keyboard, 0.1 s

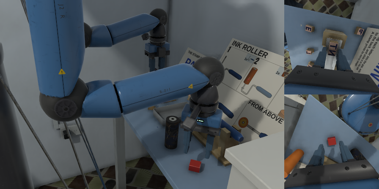R 152 455 562, 0 100 0, -94 0 35, 46. L 66 430 1059, 0 100 0, 92 0 40, 32. Base. Camera 526, 0 46 89, 100 -1 0

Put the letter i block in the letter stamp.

L> r7 s6 e1 z6
